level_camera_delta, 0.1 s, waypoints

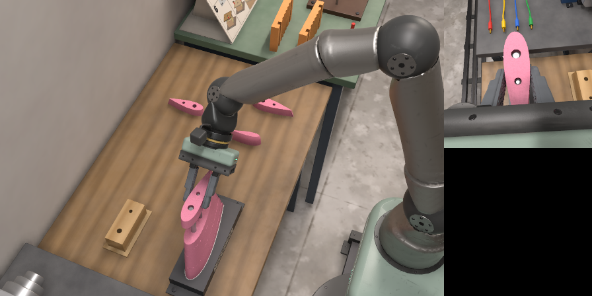R -66 944 548, -28 71 -65, -92 -1 39, 32. Base. Camera 1985, -1 81 58, 100 2 0

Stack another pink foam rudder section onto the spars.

R500504501500500500490 B500500500
